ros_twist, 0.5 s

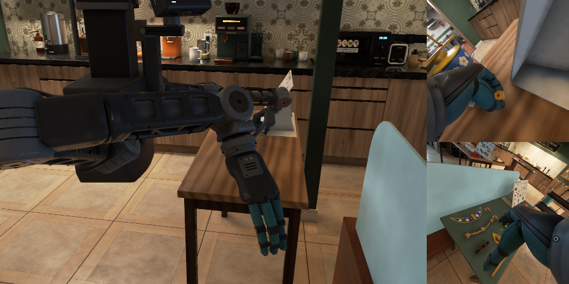R 362 -445 1054, 14 5 -99, 26 -96 -1, 96, tips 15 -12 123, 21 106 124, 4 106 125, -13 107 122. L 518 662 822, 0 0 -100, 76 -65 0, 20, tips 15 -28 125, 24 -63 126, 7 -63 125, -10 -40 64. Base. Camera 262 -990 1438, 1 93 -38, 100 -1 0

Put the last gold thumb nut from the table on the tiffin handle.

right_twist: {linear: {x: 0.000, y: 0.000, z: 0.000}, angular: {x: 0.00, y: 0.00, z: 0.00}}
right_gripper: {position: 0.096}
right_thumb: {thumb_x: 0.000, thumb_y: 0.000, thumb_z: 0.000}
right_index: {index_x: 0.000, index_y: 0.000, index_z: 0.000}
right_middle: {middle_x: 0.000, middle_y: 0.000, middle_z: 0.000}
right_ring: {ring_x: 0.000, ring_y: 0.000, ring_z: 0.000}
left_twist: {linear: {x: 0.000, y: 0.000, z: 0.006}, angular: {x: 0.00, y: 0.00, z: 0.00}}
left_gripper: {position: 0.004}
left_thumb: {thumb_x: -0.001, thumb_y: -0.001, thumb_z: -0.002}
left_index: {index_x: 0.000, index_y: 0.003, index_z: -0.002}
left_middle: {middle_x: -0.001, middle_y: 0.003, middle_z: -0.001}
left_ring: {ring_x: 0.000, ring_y: 0.000, ring_z: -0.010}
cmd_vel: {linear: {x: 0.000, y: 0.000}, angular: {z: 0.000}}
